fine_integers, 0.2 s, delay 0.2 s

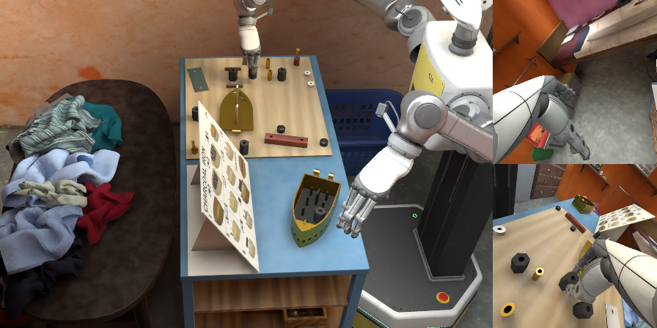R 586 -406 76, 0 0 -100, -5 100 0, 11, tips 15 32 134, 17 70 135, 7 48 70, -11 45 62. L 460 601 468, 0 0 -100, -77 -64 0, 104, tips 9 10 133, 25 -112 135, 7 -113 135, -11 -113 131. Base. Camera 797 1433 1446, -8 -70 -71, -100 8 3
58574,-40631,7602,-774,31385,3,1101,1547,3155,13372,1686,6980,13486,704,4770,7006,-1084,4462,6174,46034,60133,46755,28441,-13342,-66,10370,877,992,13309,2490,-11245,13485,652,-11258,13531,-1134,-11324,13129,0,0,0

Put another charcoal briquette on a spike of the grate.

57175,-33295,13051,-789,31405,9,0,1623,4865,12831,1892,5177,12885,702,4819,6802,-1084,4611,6053,45985,60189,46742,28437,-13341,-56,10370,877,991,13309,2492,-11245,13485,653,-11257,13531,-1134,-11324,13129,-1,-8,3
